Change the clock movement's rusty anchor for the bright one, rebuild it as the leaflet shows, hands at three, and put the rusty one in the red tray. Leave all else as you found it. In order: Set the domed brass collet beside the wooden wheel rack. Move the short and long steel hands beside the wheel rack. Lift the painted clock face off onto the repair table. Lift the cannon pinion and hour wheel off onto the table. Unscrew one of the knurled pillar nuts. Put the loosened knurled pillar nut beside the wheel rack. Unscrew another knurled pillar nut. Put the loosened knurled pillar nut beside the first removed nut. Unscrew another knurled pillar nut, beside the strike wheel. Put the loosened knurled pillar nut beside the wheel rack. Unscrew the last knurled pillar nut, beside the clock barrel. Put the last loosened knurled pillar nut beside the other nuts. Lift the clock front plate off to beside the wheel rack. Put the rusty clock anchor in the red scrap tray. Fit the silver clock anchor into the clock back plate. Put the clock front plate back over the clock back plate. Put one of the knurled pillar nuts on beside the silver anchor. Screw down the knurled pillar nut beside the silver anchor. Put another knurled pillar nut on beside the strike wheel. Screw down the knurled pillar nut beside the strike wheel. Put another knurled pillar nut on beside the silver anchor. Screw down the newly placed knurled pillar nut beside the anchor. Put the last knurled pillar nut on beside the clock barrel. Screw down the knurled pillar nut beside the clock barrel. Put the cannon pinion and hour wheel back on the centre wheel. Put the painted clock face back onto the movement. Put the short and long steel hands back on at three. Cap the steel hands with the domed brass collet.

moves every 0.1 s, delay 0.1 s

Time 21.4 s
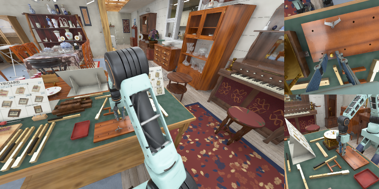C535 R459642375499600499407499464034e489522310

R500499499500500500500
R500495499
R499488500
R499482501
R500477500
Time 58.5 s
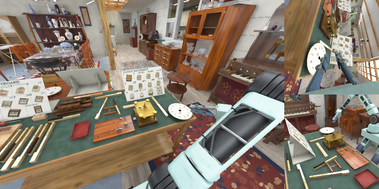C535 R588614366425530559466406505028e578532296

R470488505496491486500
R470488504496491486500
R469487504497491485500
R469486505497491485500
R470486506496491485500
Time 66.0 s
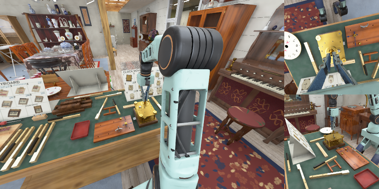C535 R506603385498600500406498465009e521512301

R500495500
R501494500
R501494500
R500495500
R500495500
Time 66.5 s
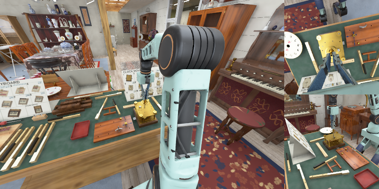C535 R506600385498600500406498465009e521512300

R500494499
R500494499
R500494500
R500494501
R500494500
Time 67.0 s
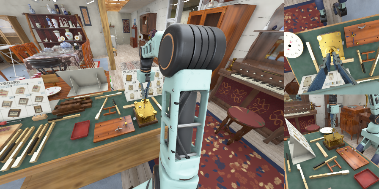C535 R506597385498600500406498465009e521511300

R500495499
R500494500
R500495500
hold
hold
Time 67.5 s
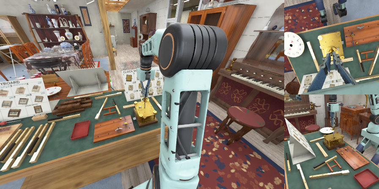C535 R506594385498600499406498465009e521511299

hold
R496499501
R492498502
R488498503
R485498503
R480498504
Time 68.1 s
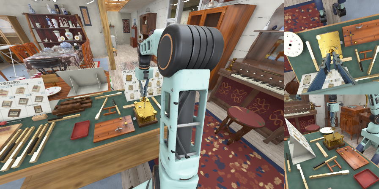C535 R503594386498600499406498465009e520512300

R475499505
R471502506
R469503506
R469504506
R469505506
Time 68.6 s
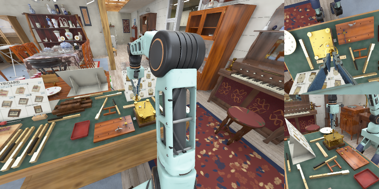C535 R490594388499600499406498465009e516514306

R469507506
R470510506
R473515506
R477519506
R483524504
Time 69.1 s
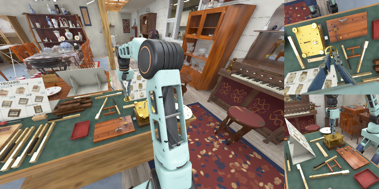C535 R472599392499600499406498465009e510519314

R488529503
R493531502
R497532501e501507509
R499530500
R501530500
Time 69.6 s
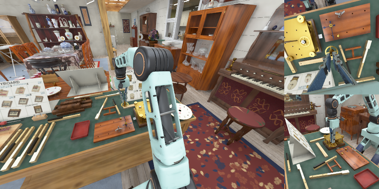C535 R466615394498600499406498465009e507523319

R500527500
R500523500
R500519500
R500515500
R501511500
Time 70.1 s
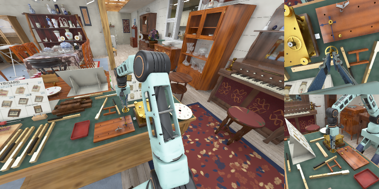C535 R466629394498600499406498465009e506526323

R501507500500499500500
hold
hold
hold
R500500500
R500501500
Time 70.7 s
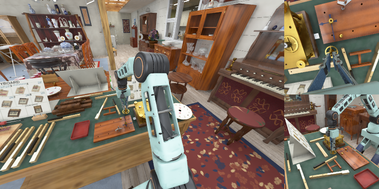C535 R466633394498600499407498464009e506527324

R501502500
R501502500
R500502500
R500502499
R500502499
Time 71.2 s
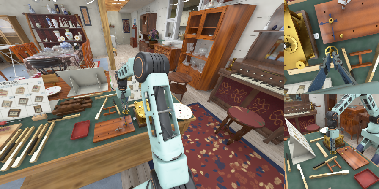C535 R466634394498600499407498464009e506528324

R500502500
R499502500
R499502500
R500502500
R501503500
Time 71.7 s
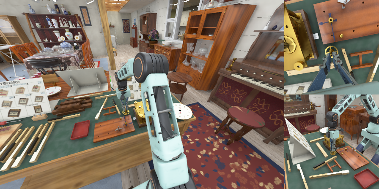C535 R466635394498600499407498464009e506528325

hold
R500502500
R499502499
R500503499
R500500500
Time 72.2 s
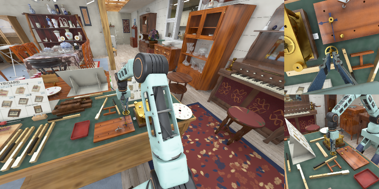C535 R466636394498600500407498464009e506528325

hold
hold
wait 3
R500500500500500500519
hold
hold
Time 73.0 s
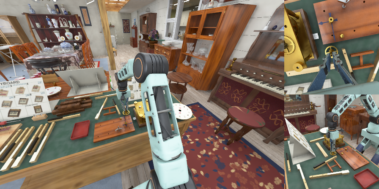C535 R466636394498600499407498464009e506528325

hold
hold
hold
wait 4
R500499500
R500496499
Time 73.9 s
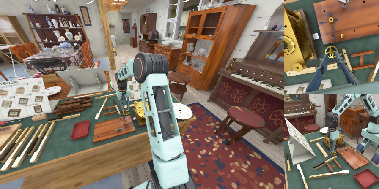C535 R466636394498600499407498464029e506528325

R500491500
R500486500
R500482500
R500481500
R501486500
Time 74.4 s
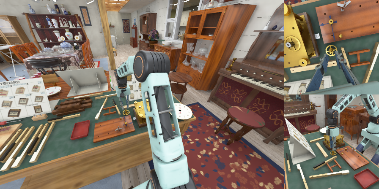C535 R466629393498600500407498464028e506526323

R501494501
hold
R500500500
hold
R500495500500500500514
R500487500
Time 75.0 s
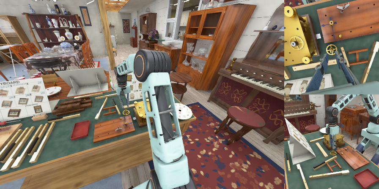C535 R467626394498600499407498464029e507525322

R501478501
R503474501
R510473502500501500500
R519473504
R527481506
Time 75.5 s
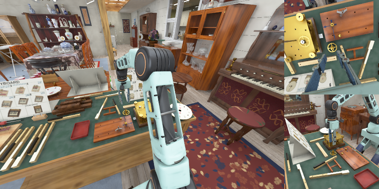C535 R468616394498600500407498464042e508523319

R533489508
R533499508
R529508507
R520514505
R510517502500500499500
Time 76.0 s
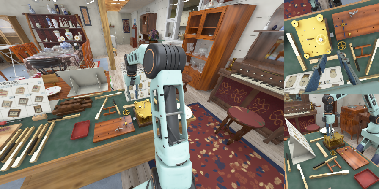C535 R485611398498600500406498465043e514521317

R503515500
R500510500
R500505500
hold
hold
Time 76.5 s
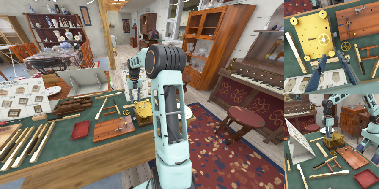C535 R487617398499600499406499465043e515522319

hold
R500502500
R500504499
R500507499
R500508499
R500506499
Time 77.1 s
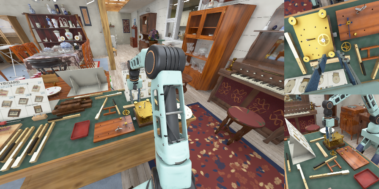C535 R487619398499600500406499465043e515522319

R500503499
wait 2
R500500500
hold
R500500500500500501472
hold
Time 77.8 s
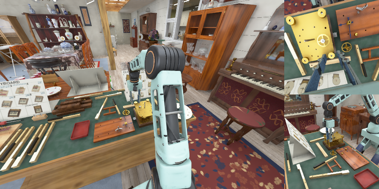C535 R487621398499600500406499465043e515522319

hold
hold
hold
hold
hold
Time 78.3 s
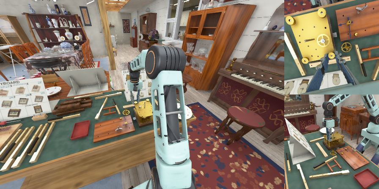C535 R487621398498600500406498465025e515522319

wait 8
R500499500
R500498500
hold
R500497500
hold
R500496500
R500495500
R500500500
hold
hold
hold
hold
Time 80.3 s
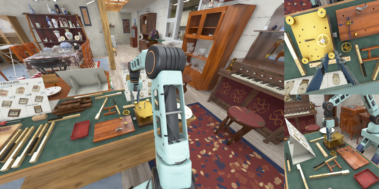C535 R487621398498600500406498465025e515522319

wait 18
R500500500500498500500
R500500500500492500500
R500500500500487500500
R500500500500485500500
R500500500500484500500
R500500500500484500500
